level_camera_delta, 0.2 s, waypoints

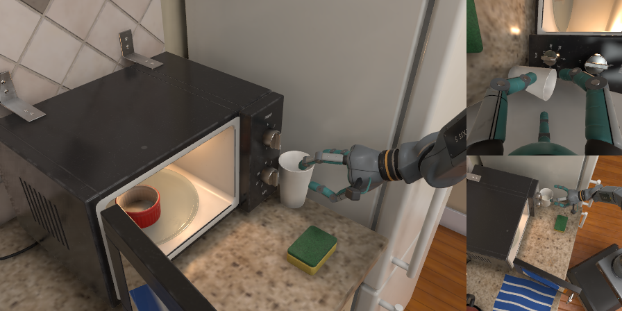R 169 570 729, -78 46 43, -10 -77 63, 80, tips 0 -23 147, 31 18 146, -74 43 145. Camera 694, 0 58 81, 100 0 0

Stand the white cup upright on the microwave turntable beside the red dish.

R488532510508499514501t500499501i501500501m500500500
